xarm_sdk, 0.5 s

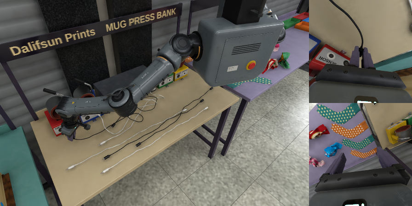R 541 -374 1302, 0 0 -100, 0 100 0, 94. L 102 824 863, 14 22 -97, -84 54 0, 13. Base. Camera -694 587 1730, 71 -22 -66, -30 -95 0
right.set_servo_cartesian([540.6, -374.1, 1302.1, 180.0, 0.0, 180.0])
right.set_gripper_position(850)
left.set_servo_cartesian([102.0, 824.3, 862.5, -179.9, 15.2, -123.0])
left.set_gripper_position(120)
base.move(0.0, 0.0, 0.0)

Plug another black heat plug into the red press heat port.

right.set_servo_cartesian([540.8, -373.9, 1302.1, 180.0, 0.0, 180.0])
left.set_servo_cartesian([105.4, 845.7, 858.8, -179.9, 15.2, -141.8])
left.set_gripper_position(0)
